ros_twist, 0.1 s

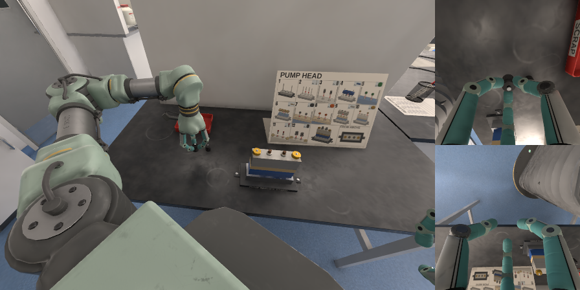R 326 -203 1033, 0 0 -100, 0 100 0, 41, tips 0 -29 146, 24 14 146, -24 14 146. L 368 366 902, 0 -1 -100, 61 79 -1, 18, tips 0 19 147, 12 -9 146, -15 -7 146. Base. Head 37 46. Camera 88 50 1331, 56 42 -72, 60 -80 0

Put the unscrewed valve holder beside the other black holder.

right_twist: {linear: {x: 0.000, y: 0.000, z: 0.000}, angular: {x: 0.00, y: 0.00, z: 0.00}}
right_gripper: {position: 0.041}
right_thumb: {thumb_x: 0.000, thumb_y: 0.000, thumb_z: 0.000}
right_index: {index_x: 0.000, index_y: 0.000, index_z: 0.000}
right_middle: {middle_x: 0.000, middle_y: 0.000, middle_z: 0.000}
left_twist: {linear: {x: -0.001, y: 0.006, z: -0.121}, angular: {x: 0.00, y: -0.01, z: -0.38}}
left_gripper: {position: 0.003}
left_thumb: {thumb_x: 0.000, thumb_y: 0.000, thumb_z: 0.000}
left_index: {index_x: 0.000, index_y: 0.000, index_z: 0.000}
left_middle: {middle_x: -0.003, middle_y: 0.012, middle_z: -0.009}
cmd_vel: {linear: {x: 0.000, y: 0.000}, angular: {z: 0.00}}
head: {pan: 0.00, tilt: 0.00}
